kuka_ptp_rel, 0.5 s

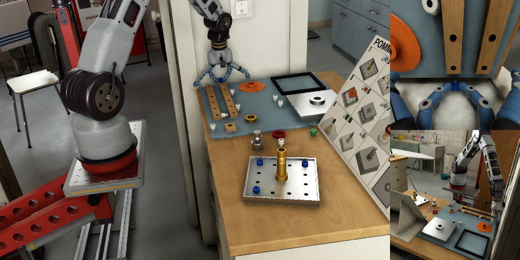R joints -46 37 103 15 32 -148, 673 452 25, 0 20 -98, -100 -2 0, 126, tips 18 -101 127, 18 102 129, -18 14 148, -18 -14 148. Torso joints 403. Base. Camera 519 -952 600, 2 87 -48, 99 -8 -11

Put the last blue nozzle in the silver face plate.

PTP_REL {A1 3.34, A2 -5.46, A3 2.99, A4 -5.18, A5 3.83, A6 8.91}
